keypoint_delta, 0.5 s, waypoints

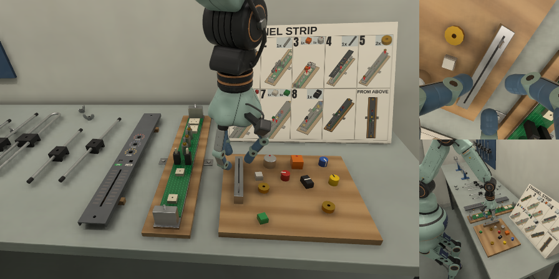R 34 332 429, 0 100 0, -99 0 11, 36, tips 0 -26 147, 22 13 146, -22 13 146. Base. Camera 404, -3 56 83, 100 5 0

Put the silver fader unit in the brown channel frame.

R499512504505500499496500499t500500500i501501500m499501500
